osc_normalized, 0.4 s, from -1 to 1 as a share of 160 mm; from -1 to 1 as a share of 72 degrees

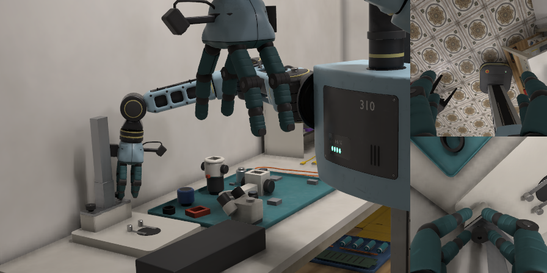R 312 -660 87, 13 -4 -99, 28 96 0, 11, tips 18 -16 130, 19 12 129, -19 20 131, -19 -18 130. L 494 237 430, 0 0 -100, 0 -100 0, 112, tips 19 66 131, 19 -66 131, -19 -66 131, -19 66 131. Base. Camera 886 901 567, -45 -87 -20, -88 47 -5

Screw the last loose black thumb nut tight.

[0.016, -0.082, -0.001, 0.000, 0.003, 0.560, 0.43, 0.000, -0.009, 0.001, 0.000, 0.015, 0.001, 0.000, 0.019, 0.003, 0.000, -0.016, 0.001, 0.000, 0.000, 0.000, 0.000, 0.000, 0.000, -1.00, 0.000, 0.000, 0.000, 0.000, 0.000, 0.000, 0.000, 0.000, 0.000, 0.000, 0.000, 0.000, 0.000, 0.000, 0.000]
